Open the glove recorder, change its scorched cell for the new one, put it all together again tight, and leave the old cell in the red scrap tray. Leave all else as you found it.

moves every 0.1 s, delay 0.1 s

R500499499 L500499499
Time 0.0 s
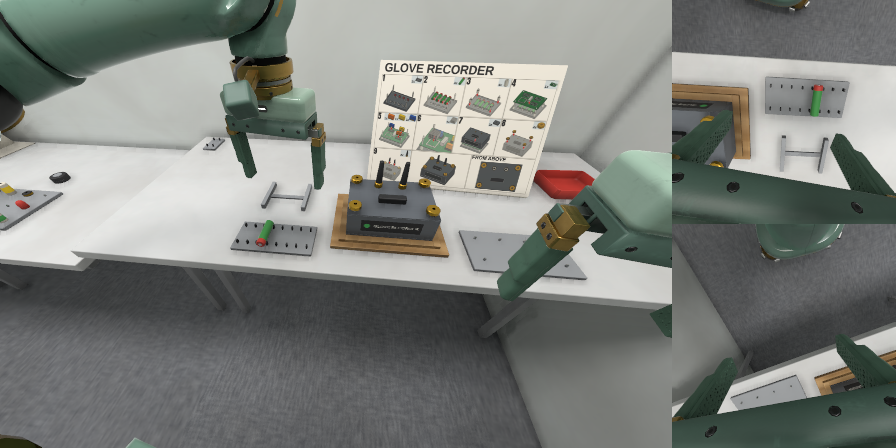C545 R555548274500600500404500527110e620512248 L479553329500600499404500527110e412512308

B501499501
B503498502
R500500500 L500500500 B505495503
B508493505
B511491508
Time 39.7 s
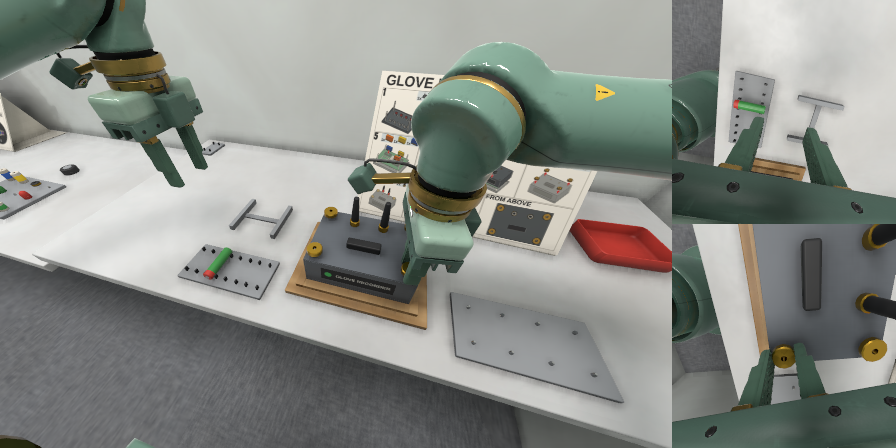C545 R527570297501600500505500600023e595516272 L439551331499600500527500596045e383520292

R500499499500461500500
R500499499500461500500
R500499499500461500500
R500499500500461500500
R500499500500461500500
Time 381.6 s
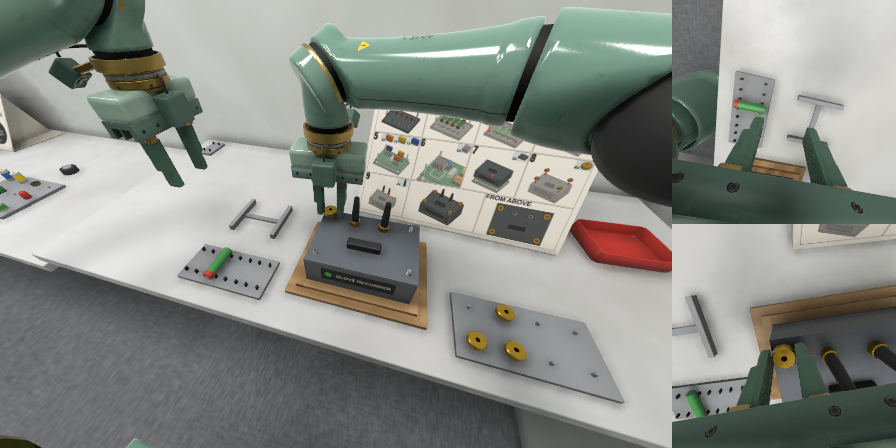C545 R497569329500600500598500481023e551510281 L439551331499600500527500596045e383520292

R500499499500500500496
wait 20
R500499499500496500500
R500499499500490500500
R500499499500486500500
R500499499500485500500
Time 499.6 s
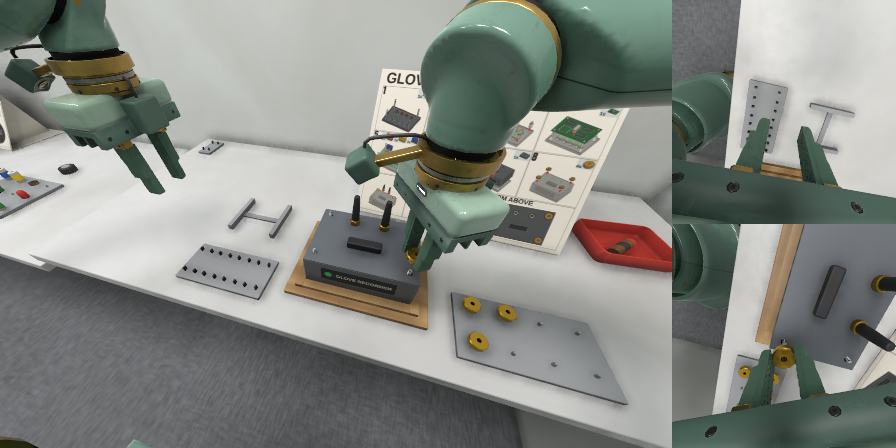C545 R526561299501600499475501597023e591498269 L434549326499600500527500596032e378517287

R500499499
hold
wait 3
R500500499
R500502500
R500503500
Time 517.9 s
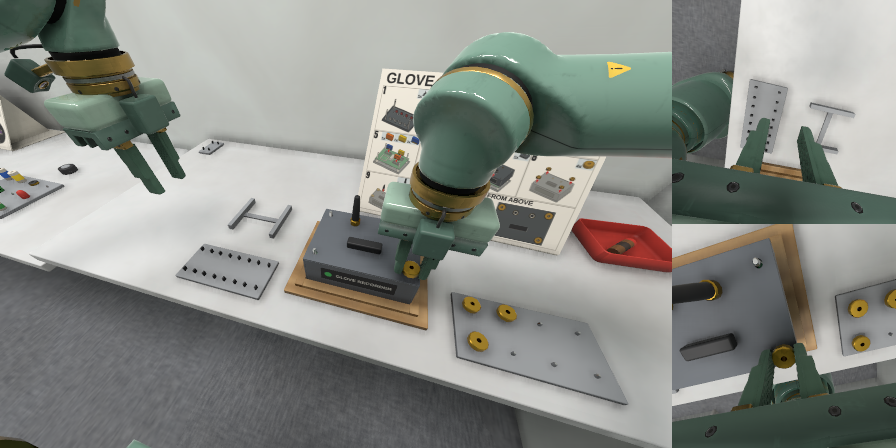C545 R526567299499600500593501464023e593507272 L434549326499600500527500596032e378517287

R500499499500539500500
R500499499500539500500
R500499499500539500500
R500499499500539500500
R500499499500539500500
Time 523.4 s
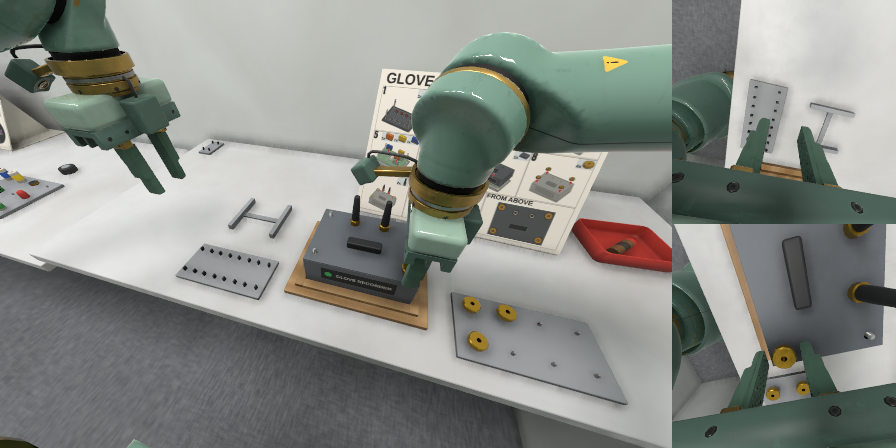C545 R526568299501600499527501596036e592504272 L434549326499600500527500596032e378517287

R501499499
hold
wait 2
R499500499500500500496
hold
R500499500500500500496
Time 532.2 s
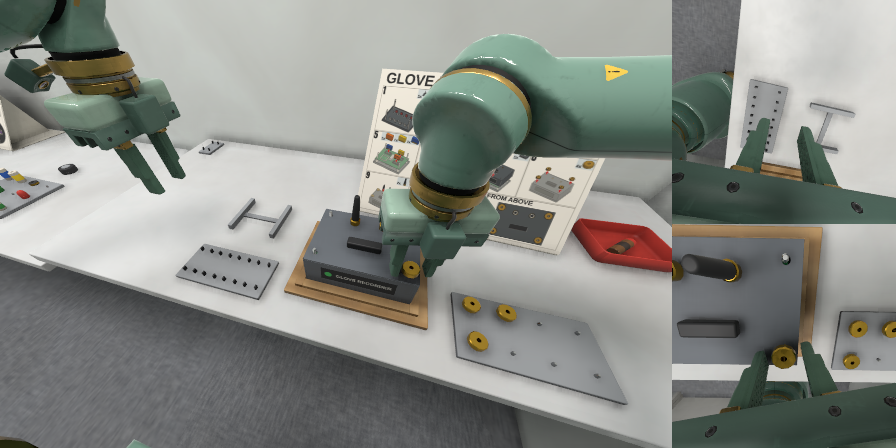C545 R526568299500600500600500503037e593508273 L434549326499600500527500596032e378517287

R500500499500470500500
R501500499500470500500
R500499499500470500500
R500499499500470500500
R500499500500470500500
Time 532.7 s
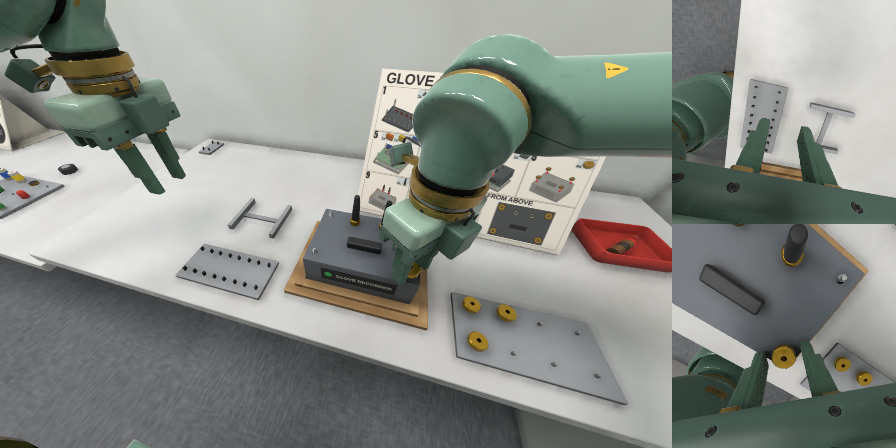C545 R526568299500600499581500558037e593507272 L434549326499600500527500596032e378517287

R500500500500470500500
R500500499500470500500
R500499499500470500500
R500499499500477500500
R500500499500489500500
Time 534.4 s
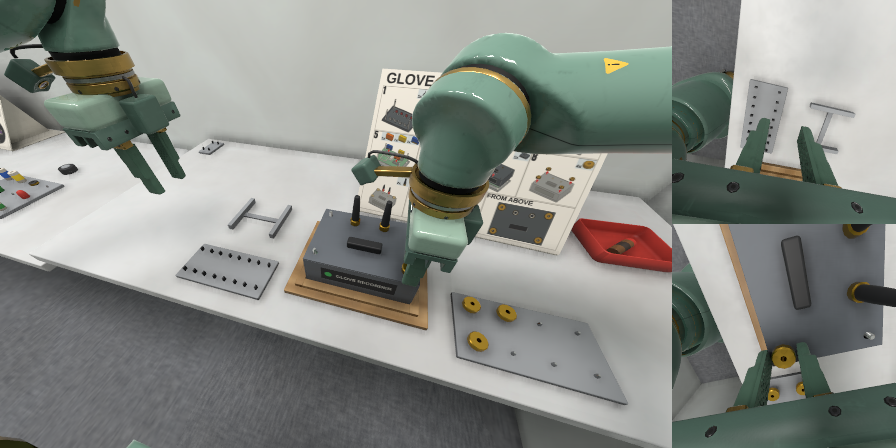C545 R526568299501600499527500596025e593505272 L434549326499600500527500596032e378517287

R500499500501500500496
hold
R500499500500500500496
hold
hold
hold
hold
hold
hold
hold
hold
hold
R499499499
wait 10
R500499500500509500500
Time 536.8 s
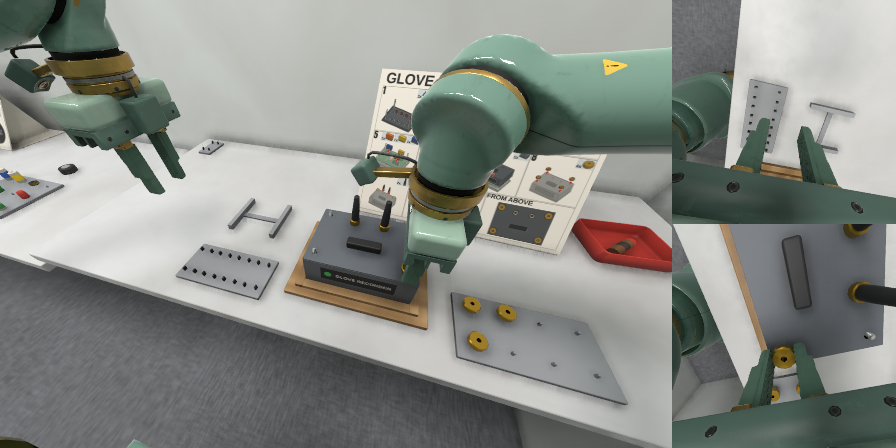C545 R526568299501600500527500596023e593505272 L434549326499600500527500596032e378517287

R500499500500525500500
R500499500500536500500
R500499500500539500500
R500499499500539500500
R500499499501538500500
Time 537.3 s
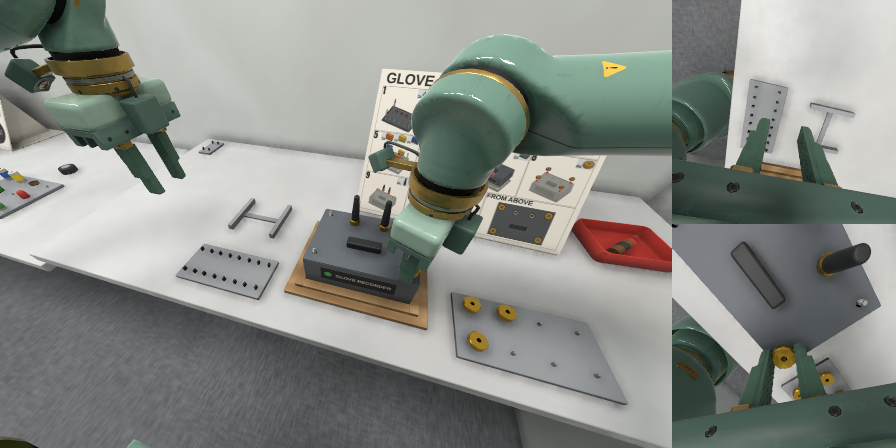C545 R526568299500600499574500568023e593507272 L434549326499600500527500596032e378517287

R500499499501538500500
R500499499500539500500
R500499499500539500500
R500499499500539500500
R500499499500539500500
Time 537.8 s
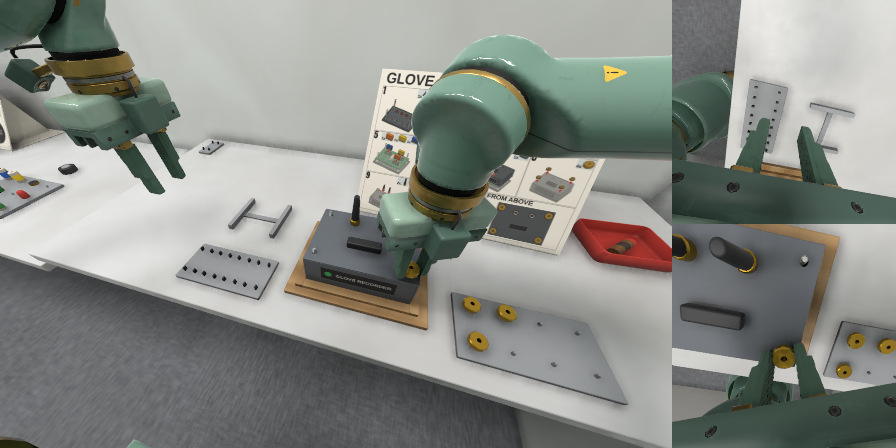C545 R526568299500600500600500500023e593509273 L434549326499600500527500596032e378517287

R501499499500539500500
R501499499500539500500
R500499500500538500500
R500499500500538500500
R500499500500539500500
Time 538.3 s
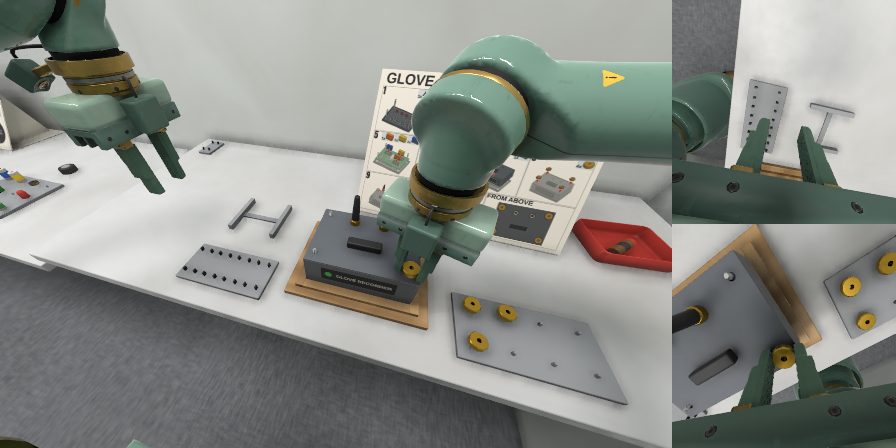C545 R526568299500600500578500438023e594511274 L434549326500600500527500596032e378517287

R500499499500539500500
R500499499500498500500
hold
hold
hold
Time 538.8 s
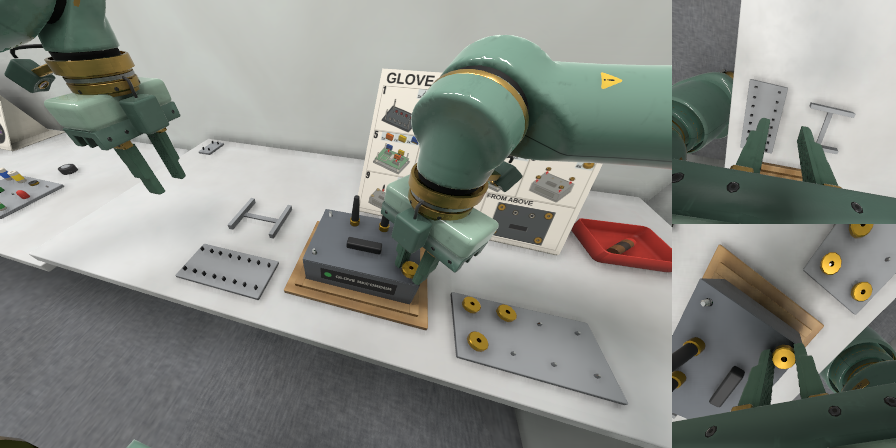C545 R526568299500600500558500418023e594512274 L434549326499600500527500596032e378517287

hold
R500499499500500500514
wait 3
R500500500
hold
hold
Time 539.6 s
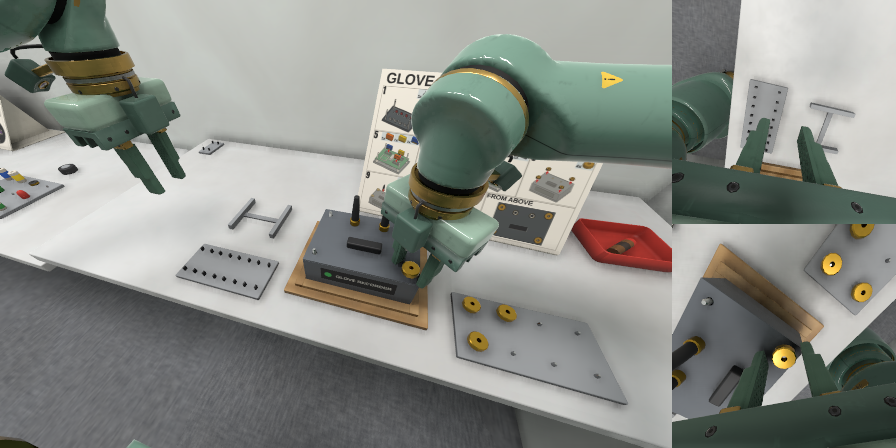C545 R526568299500600500558500418037e594512274 L434549326499600500527500596032e378517287

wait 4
R500499499500496500500
R500499499500485500500
R500500499500474500500
R500500499500470500500
R500499499500470500500
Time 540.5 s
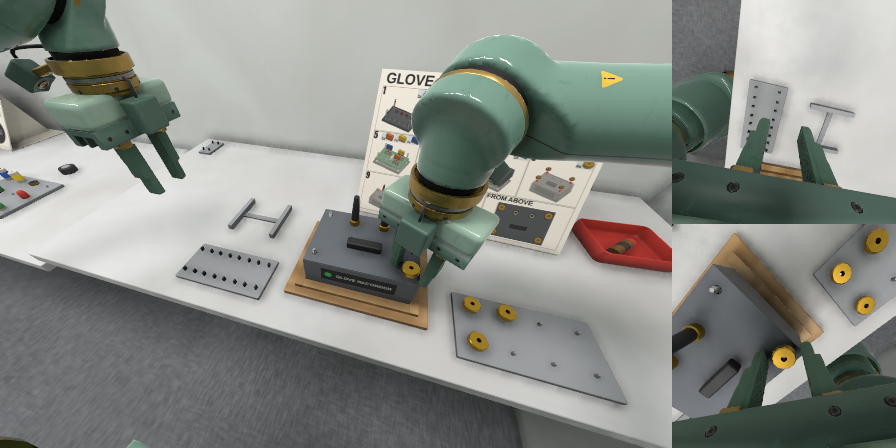C545 R526568299500600500574500433037e594511274 L434549326499600500527500596032e378517287

R500499499500470500500
R500499500500470500500
R500499500500470500500
R499500499500470500500
R499500499500474500500
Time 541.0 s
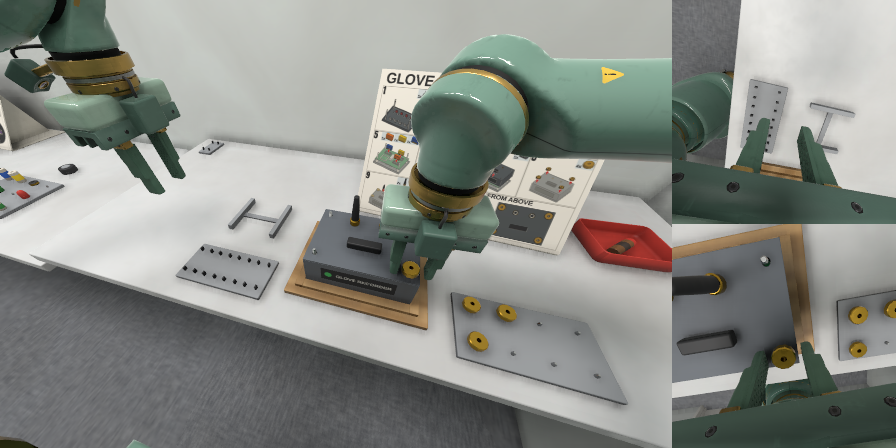C545 R526568299500600499599500485037e593509273 L434549326499600500527500596032e378517287

R500499500501486500500
R501499500501496500500
hold
hold
hold
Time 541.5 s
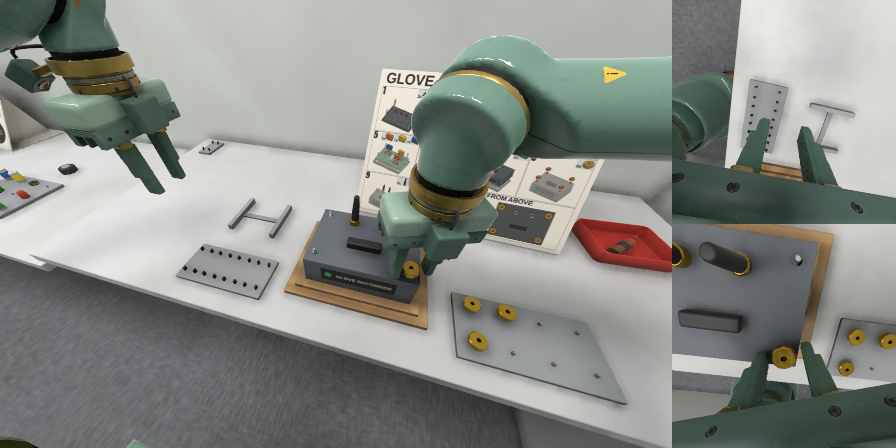C545 R526568299500600500600500509037e593508273 L434549326499600500527500596032e378517287

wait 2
R500499499500500500496
hold
R500500500500500500496
R500500500
R500499499500500500496
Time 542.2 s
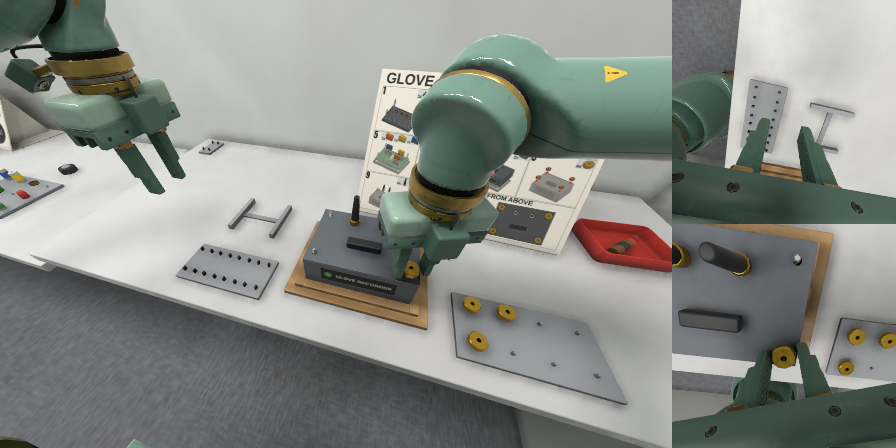C545 R526568299500600500600500509029e593508273 L434549326499600500527500596032e378517287

R500499499
R500499499500500500496
hold
R500499499500500500496
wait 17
R500499499500501500500
R500499499500505500500
R500499499500509500500
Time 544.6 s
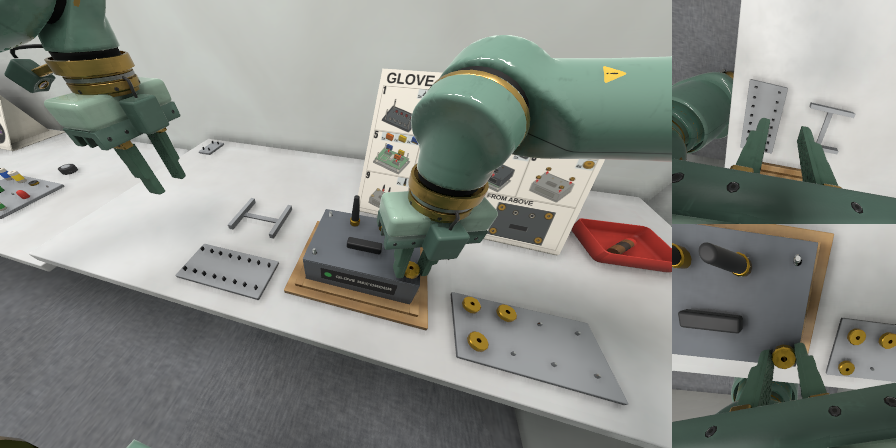C545 R526568299500600500600500509025e593508273 L434549326499600500527500596032e378517287

R500499500500511500500
R500499500500511500500
R500500499500511500500
R500500499500511500506
R500500499500510500500
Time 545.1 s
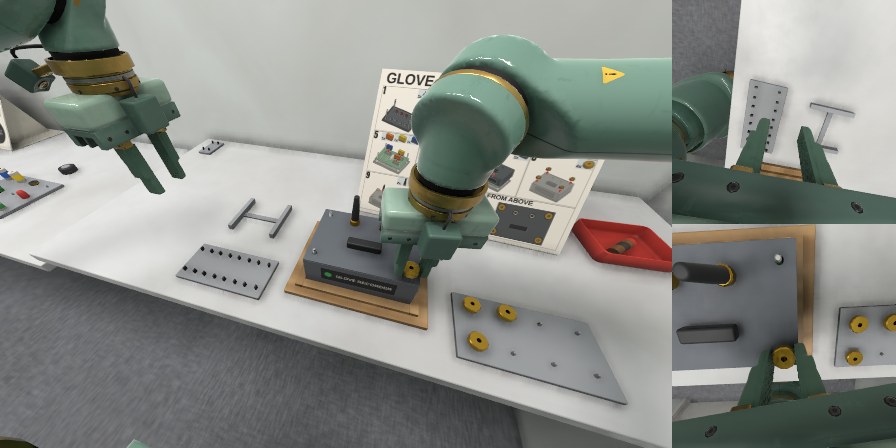C545 R526568299500600500599500487024e593509273 L434549326499600500527500596032e378517287

R500500500500510500500
R500500499500500500500
hold
hold
R500499500500499500506
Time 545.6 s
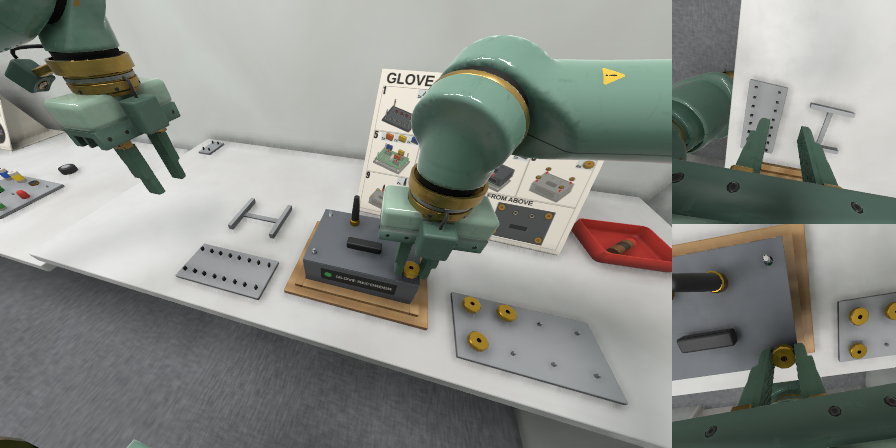C545 R526568299500600500598500481023e593509273 L434549326499600500527500596032e378517287

hold
R500500499500500500514
hold
hold
R500499500
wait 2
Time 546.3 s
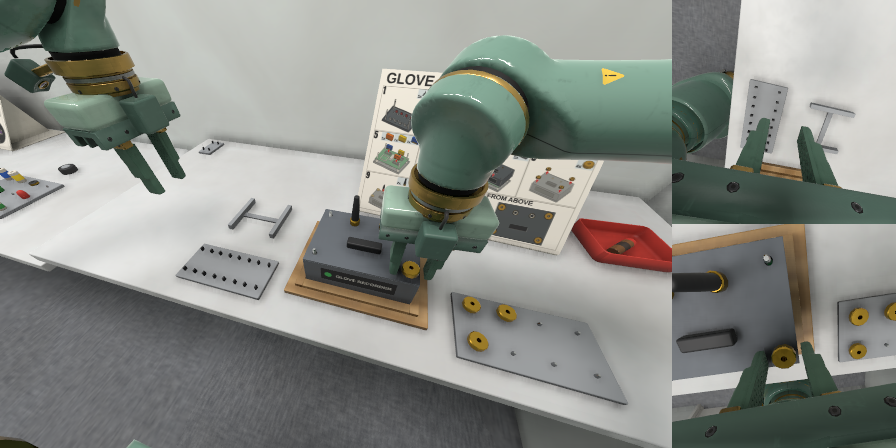C545 R526568299500600500598500481037e593509273 L434549326499600500527500596032e378517287

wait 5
R500499499500500500495
hold
R500500499500500500495
hold
R500500500500500500495
R500499500
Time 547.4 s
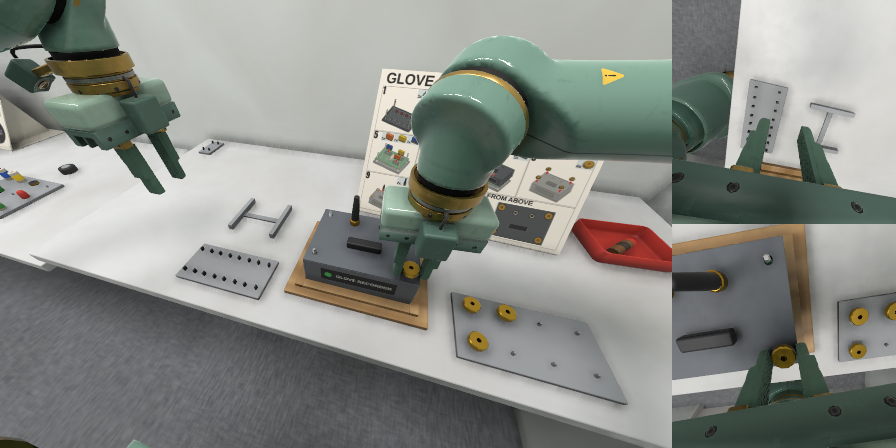C545 R526568299500600499598500481027e593509273 L434549326499600500527500596032e378517287

R500499500500500500495
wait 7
R500499500501502500500
R500499500501505500500
hold
R500499499500502500500
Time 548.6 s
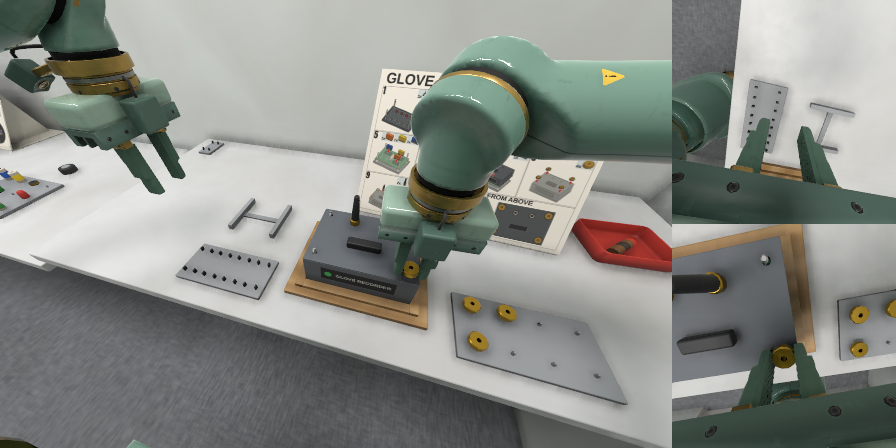C545 R526568299500600500598500478023e593509273 L434549326499600500527500596032e378517287

hold
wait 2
R500499499500506500500
R500499500500511500500
R501499500500512500500
R501499500500511500500
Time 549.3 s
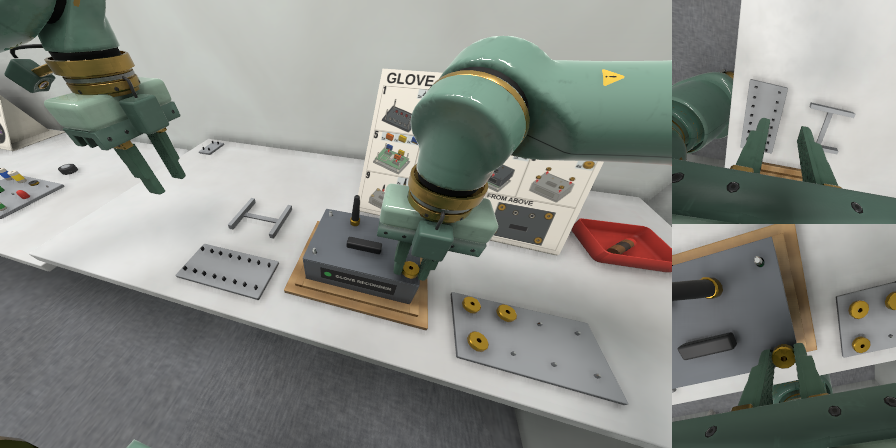C545 R526568299500600500595500470023e593510273 L434549326499600500527500596032e378517287

R501499499500508500500
R500500499500500500500
hold
hold
hold
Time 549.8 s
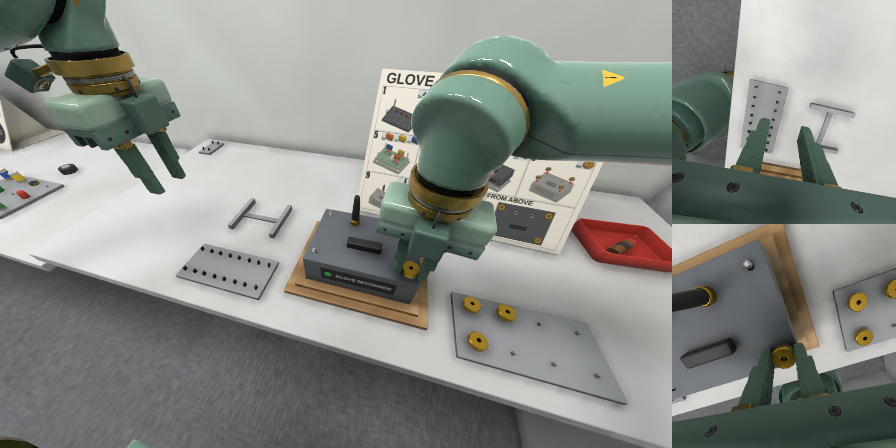C545 R526568299500600500593500463023e594510274 L434549326499600500527500596032e378517287

hold
R500500500500494500500
R500500500500490500500
R500500499500488500500
R500500499500487500500
R500500499500487500500
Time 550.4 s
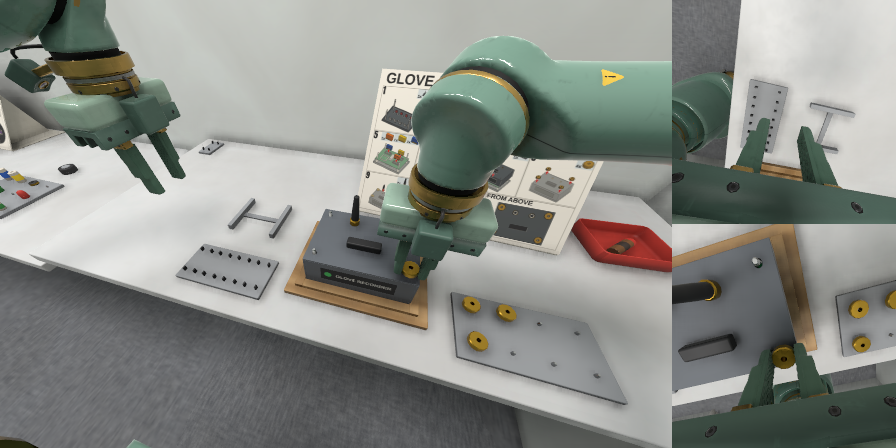C545 R526568299500600500597500476023e594510273 L434549326499600500527500596032e378517287

R500500499500489500500
R500500499500493500500
hold
hold
R500500499500490500500
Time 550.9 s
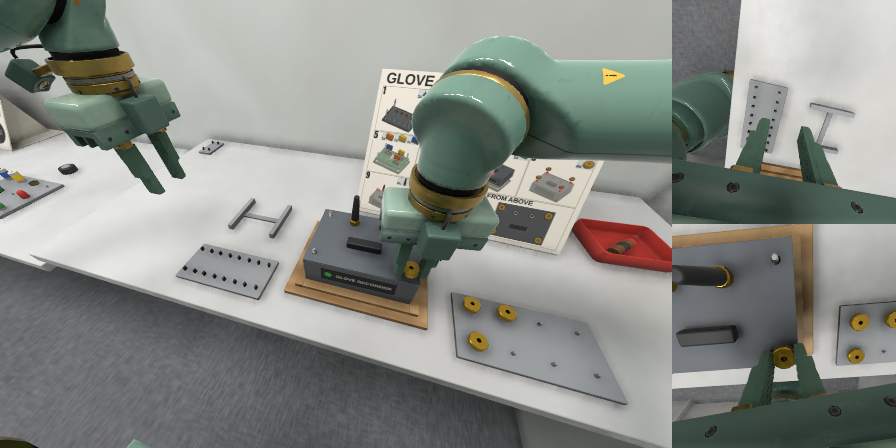C545 R526568299500600500599500488023e594509273 L434549326499600500527500596032e378517287

R500500499500480500500
R500500499500477500500
R500500499500479500500
R500500499500487500500
hold
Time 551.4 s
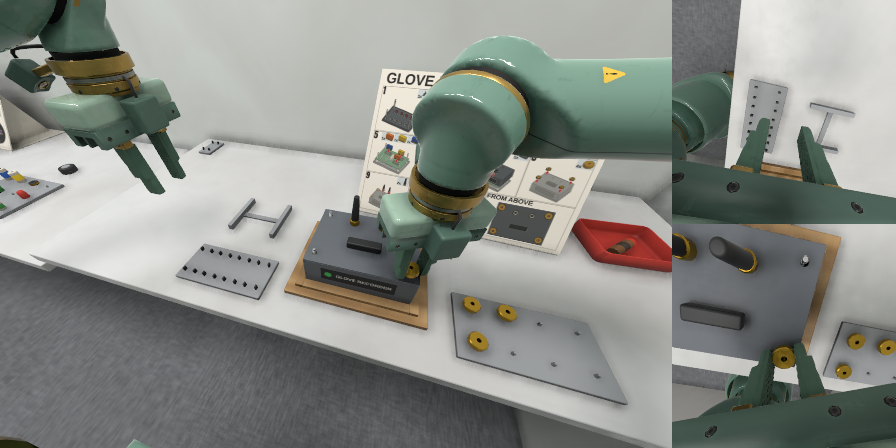C545 R526568299500600499598500522023e593508273 L434549326499600500527500596032e378517287

hold
R500500499500483500500
R500499499500466500500
R500499499500461500500
R500499499500461500500
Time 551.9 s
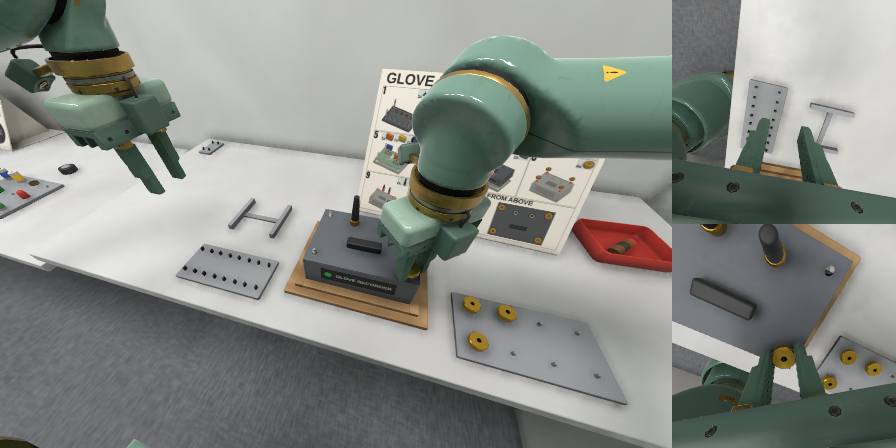C545 R526568299500600499588500547023e593508273 L434549326499600500527500596032e378517287

R500499499500460500500
R500499499500460500500
R500499499500460500500
R500499499500461500500
R500499499500461500500
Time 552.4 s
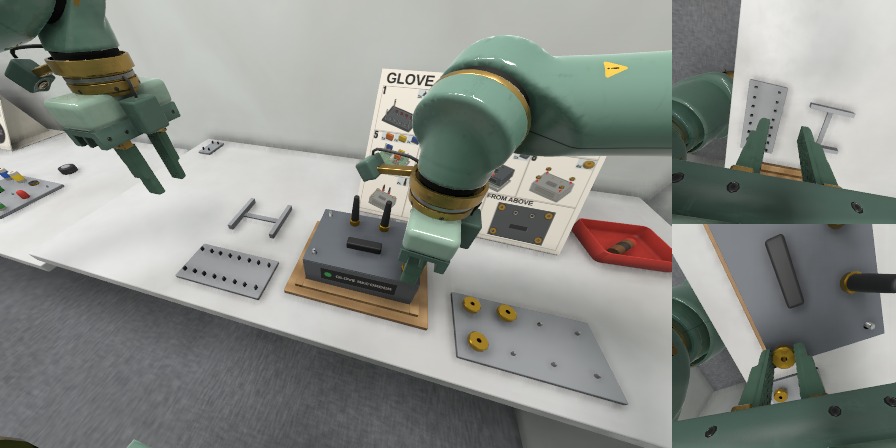C545 R526568299500600500524500597023e593506272 L434549326499600500527500596032e378517287

R500499499500460500500
R500499499500460500500
R500499499500461500500
R500499499500461500500
R500499499500460500500
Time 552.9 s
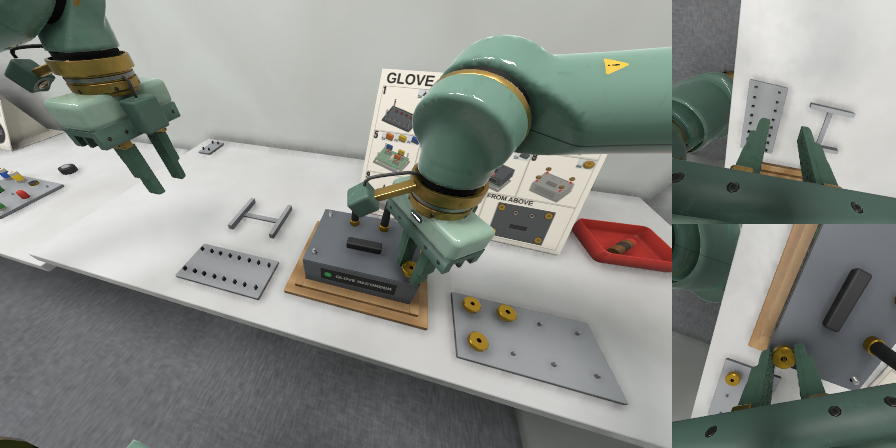C545 R526568299501600500457500590023e593505271 L434549326499600500527500596032e378517287

R500499499500460500500
R500499499500463500500
R500499499500478500500
R500499499500493500500
hold
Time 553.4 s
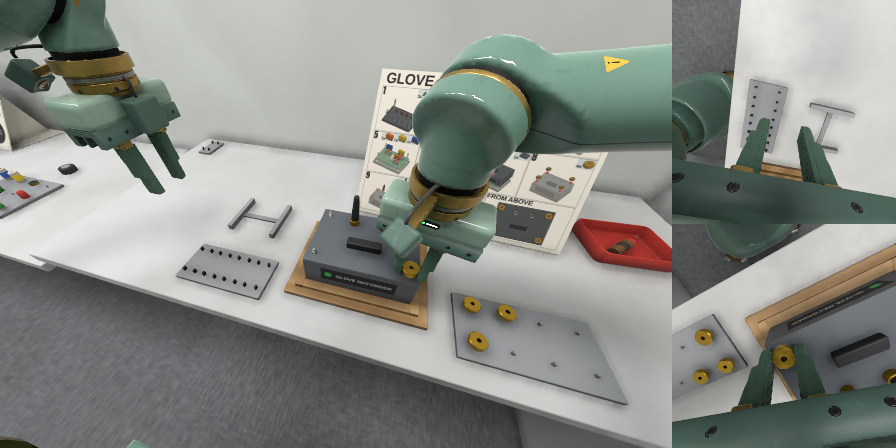C545 R526568299500600500411500545023e592504271 L434549326499600500527500596032e378517287

hold
R500499499500500500515
R500499499500500500511
hold
hold
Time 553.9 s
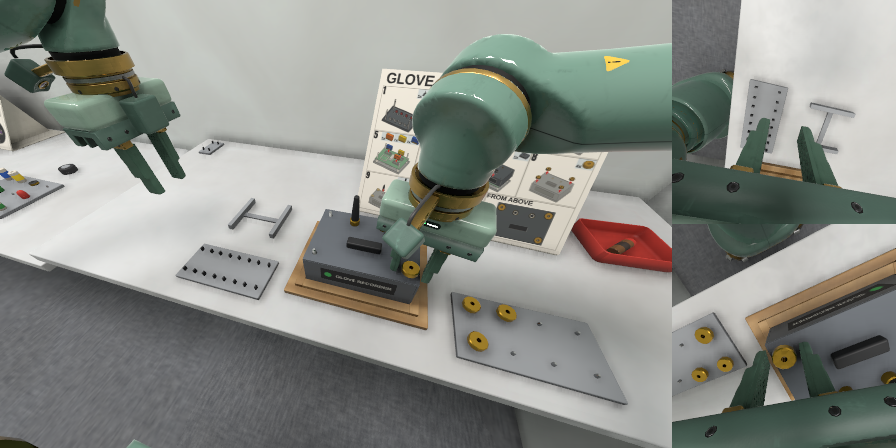C545 R526568299500600500411500545034e592503271 L434549326499600500527500596032e378517287

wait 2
R500493499
R500487500500501500500
R498487501500505500500
R496490502500509500503
R494495503500512500500
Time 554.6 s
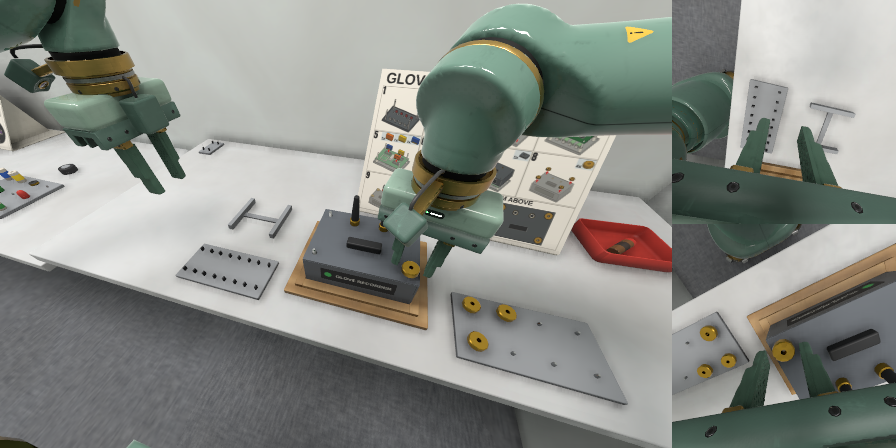C545 R525563300500600500413500549034e591501270 L434549326499600500527500596032e378517287

R494498504500515500495
R494499504500515500500
R493500504500515500500
R493500505501516500500
R494499504501515500500
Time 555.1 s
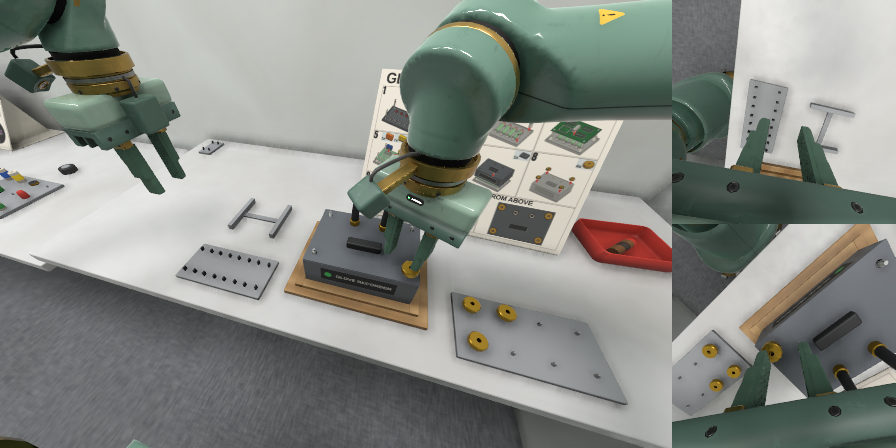C545 R522563302501600500430501572032e587501273 L434549326499600500527500596032e378517287

R494499504500515500500
R494499504500515500500
R494499504500515500500
R494499504500516500503
R494499504500516500500
